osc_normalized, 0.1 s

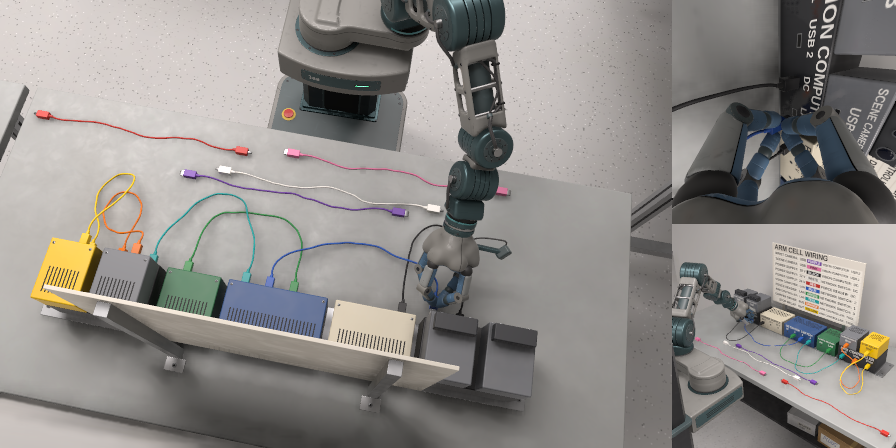R 631 318 60, 70 -5 -71, 48 -70 53, 8, tips 0 -19 155, 9 0 151, 0 8 151, -20 0 156. Base. Camera 927 152 1248, -33 -5 -94, -17 98 1

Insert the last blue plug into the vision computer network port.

[0.012, 0.008, -0.003, -0.004, 0.009, 0.007, 1.00, 0.000, 0.000, 0.000, 0.000, 0.000, 0.000, 0.000, 0.000, 0.000, 0.000, 0.000, 0.000, 0.000, 0.000, 0.000]
